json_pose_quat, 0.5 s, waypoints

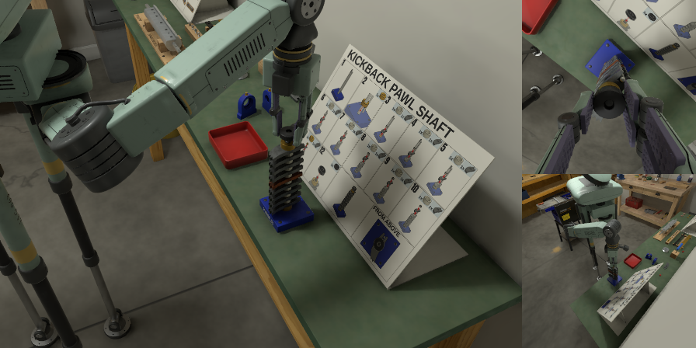R 660 -128 223, 0 1 -100, 87 -50 0, 32. Base. Camera 545 -843 761, 7 74 -67, 100 -9 0
{"arm": {"position": [0.660, -0.128, 0.223], "rotation": [0.003, -0.865, -0.502, -0.003], "gripper": 0.032}, "base": [0.000, 0.000, 0.000]}

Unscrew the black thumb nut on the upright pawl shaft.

{"arm": {"position": [0.659, -0.130, 0.223], "rotation": [0.001, -0.434, -0.901, -0.003], "gripper": 0.027}}
